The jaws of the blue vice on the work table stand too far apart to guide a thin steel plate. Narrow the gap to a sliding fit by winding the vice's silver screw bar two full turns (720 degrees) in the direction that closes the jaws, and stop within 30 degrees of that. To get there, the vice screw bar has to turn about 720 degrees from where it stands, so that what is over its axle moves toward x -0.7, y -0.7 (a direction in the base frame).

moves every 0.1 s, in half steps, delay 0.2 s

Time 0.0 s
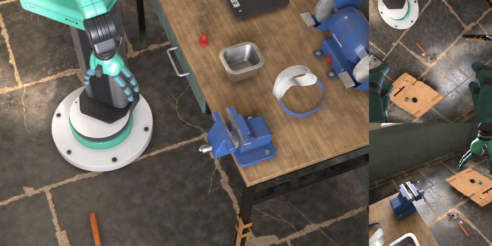C557 R443866517500600500591500459126t518426647i518574647m482574647r482426647e415767577

hold
R508506493501506493500
R518518483502514478500
R523526476504520470500
R525526475504522466500
R526526474504522466500
R526526474502522467500
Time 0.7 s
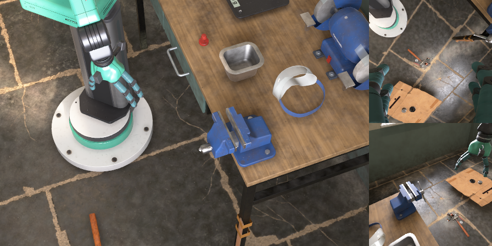C557 R447870513515599501585488449126t518426647i518574647m482574647r482426647e413768573

R525528472502522467500
R526526474504522466500
R526526474504522466500
R525528472502522467500
R525528472502522467500
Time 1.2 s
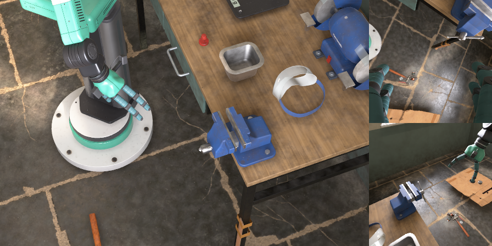C557 R456877505546589497564465432126t518426647i518574647m482574647r482426647e410774564

R525526472504522466500
R525526472504522466500
R526528474504522466500
R526528474502522467500
R525528472502522467500
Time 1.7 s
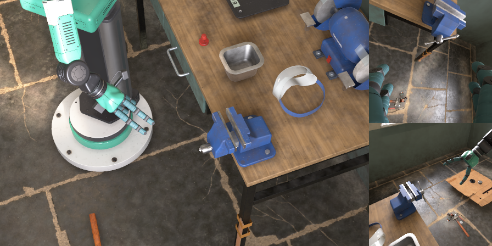C557 R462883499567574490540453421126t518426647i518574647m482574647r482426647e408781557

R528528473504522466500
R528528473504522466500
R520520479501518474500
hold
R502500499
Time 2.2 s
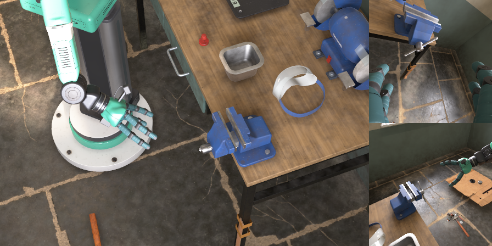C557 R470890491582551476508448415126t518426647i518574647m482574647r482426647e409795547

hold
hold
Rt500502499r500491496
Rt500507502r500483492
Rt500527507r500483491
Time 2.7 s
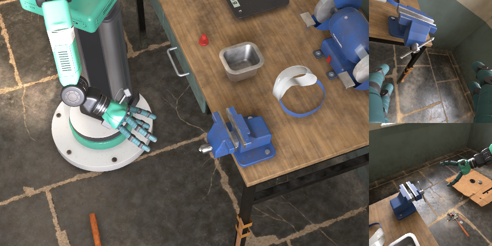C557 R470890491583550475506448415126t518426647i518574647m482574647r482426647e409795546

Rt500528507r500484490
Rt500528504r500487490
Rt500529501r500489491
Rt500525499
Rt500519498
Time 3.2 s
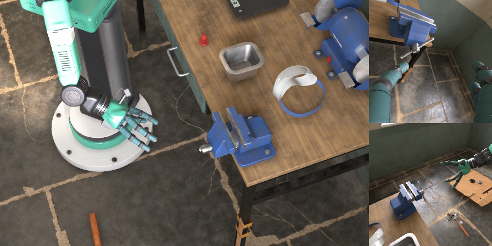C557 R470890491583550475506448415093t518465654i518574647m482574647r482400632e409795547

Rt500510497r500498498
Rt500506498
Rt500505497
Rt500505497
Rt500505497
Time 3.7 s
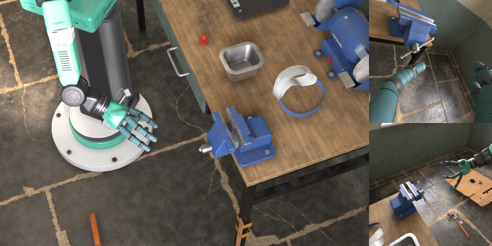C557 R470890491583550475506448415071t518486650i518574647m482574647r482397628e409795547

R508508498501504493500t500505496
R523522492503514480500t500505496
R533534486504520470500t500504497
R537536484505522468500
R534536483502522467500
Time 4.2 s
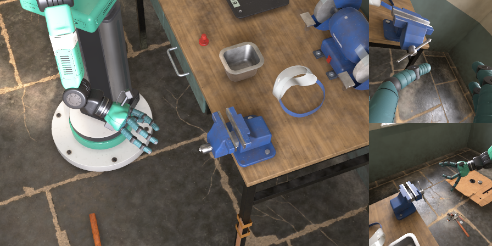C557 R474893489586541470493449414063t518494644i518574647m482574647r482396628e412801543

R534536483502524467500
R534536483502524467500
R537534484502522467500
R538536490502522467500
R541536495504522466500
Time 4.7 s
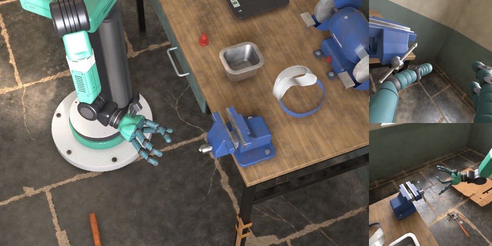C557 R483902484587516453463458417062t518495644i518574647m482574647r482396628e421820538

R546536504503518473500
R553536512t500499501
R554540511500504496500
R550544504
R541550484
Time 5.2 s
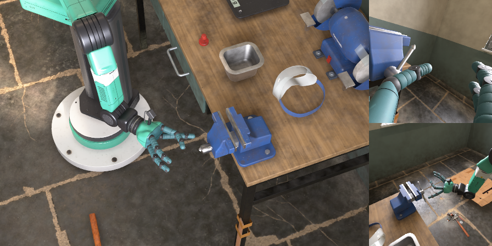C557 R496911485582502443446468422063t518494645i518574647m482574647r482396628e434838541

R534552458
R526542437
R527524425
R529502417r500507507
R529474417r500512511
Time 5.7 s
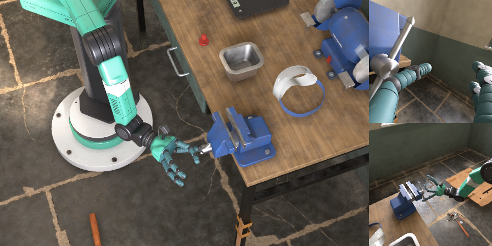C557 R504921476582502443447469421063t518494645i518574647m482574647r482392624e437851542

R524446429r500514513
R518422446t500501499r500514513
R510406469r500514513
R501400493r500514512
R492406518r500511509
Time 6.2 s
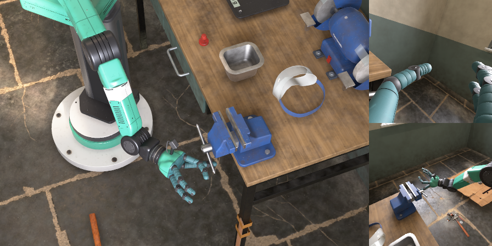C557 R510912460583502444447467422063t518495645i518574647m482574647r482394626e435856541

R487418542r500501501
R481440564r500494495
R475464578r500493494
R474492584t500499501
R473518582
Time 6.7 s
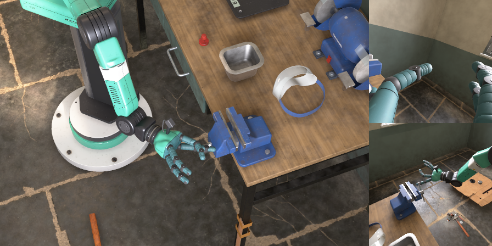C557 R506893471582501442446467423062t518495644i518574647m482574647r482406636e436828543

R476546571r500494495
R480570557r500494496
R489586538r500494495
R499596514r500494496
R508596486t500499500r500494495
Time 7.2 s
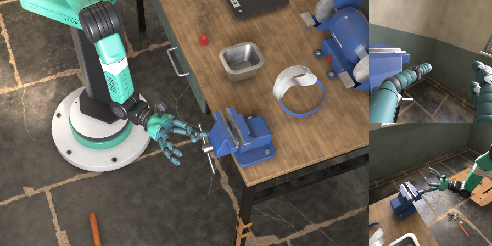C557 R501903486581501442445469422063t518494645i518574647m482574647r482414642e438831543

R515588462r500490493
R522572442t500499501r500491494
R525546426r500489491
R527514418r500494494
R529488417r500496495
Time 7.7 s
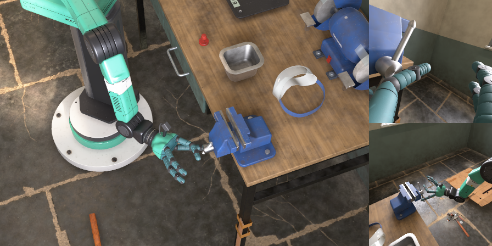C557 R506921477582501443446470421065t518493646i518574647m482574647r482397628e437853542

R527460425t500501499r500499499
R523438439r500499500
R516420459t500502499r500501501
R506406483t500501499r500504504
R498402508t500501499r500505504
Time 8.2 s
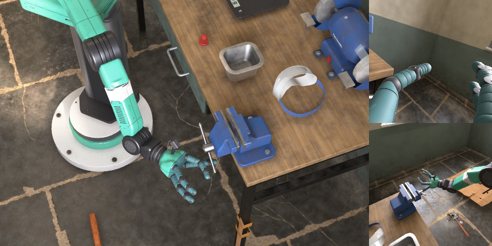C557 R511914461583502444447468421064t518494645i518574647m482574647r482390621e436857542

R489408534r500508507
R483428555r500509508
R478452575r500505505
R474482584r500504504
R474506584r500496498
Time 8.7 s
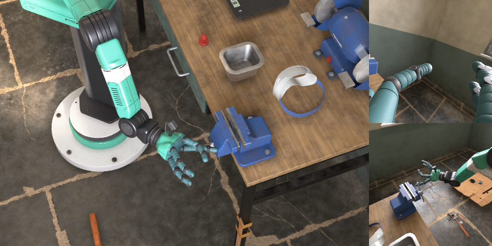C557 R508893469582501442446467423062t518495644i518574647m482574647r482406636e437830543

R476534580r500486489
R479558569t500499501r500485488
R487582551r500485488
R495596528t500499501r500485488
R503594505t500499501r500485488
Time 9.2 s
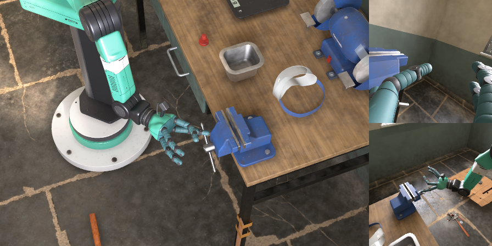C557 R502899485581501442445468423063t518495645i518574647m482574647r482409638e438827544

R507578487r500487488
R509558479
R508540477r500498498
R498524480t500501499
R482510485
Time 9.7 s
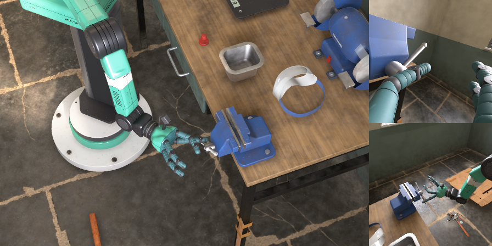C557 R504917484582501443446469422064t518493646i518574647m482574647r482392623e439845543

R464500486t500501499
R448496486t500501499
R451496486
R474496494r500503503
R495498498r500503503
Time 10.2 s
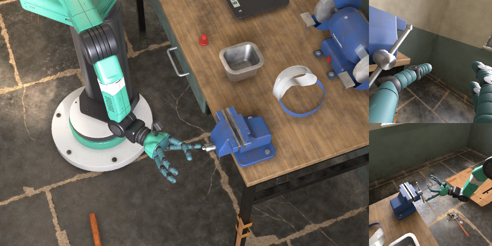C557 R496919480582502443446468422063t518495644i518574647m482574647r482393625e434847540

hold
hold
R471488489t500483503i500482502m500482502r500525515
R443476480t500451503i500484500m500484500r500547519
R425470473t500444503i500499499m500499499r500530515
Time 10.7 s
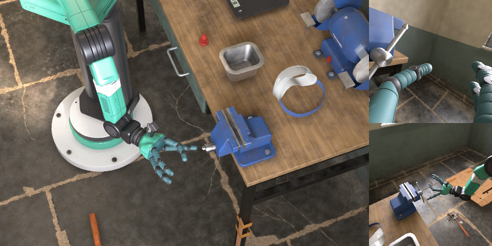C557 R494919479582502443446468422062t518495644i518573647m482573647r482396628e432847539

R428474474t500454499i500514498m500514498r500508505
R443476477t500477498
R459484484t500488498
R479490491
hold
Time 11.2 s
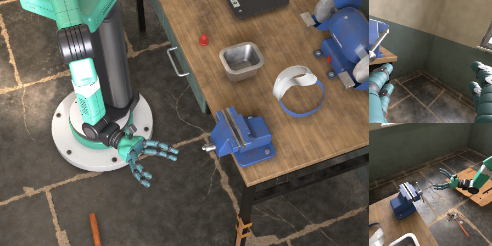C557 R477912473582502443446468422126t518430647i518574646m482574646r482426646e419840534

R500500500
hold
hold
R500500500
hold
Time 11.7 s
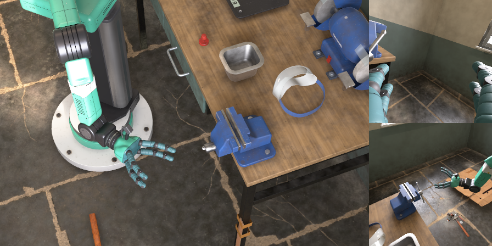C557 R476911472582502443446468422126t518426647i518574646m482574646r482426646e417839534

hold
hold
hold
hold
hold
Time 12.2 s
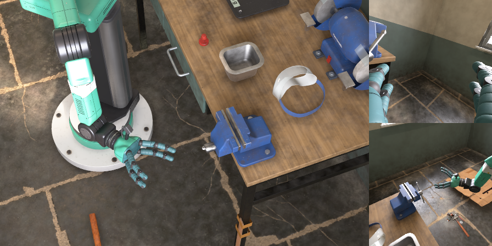C557 R476911472582502443446468422126t518426647i518574646m482574646r482426646e417839534

done
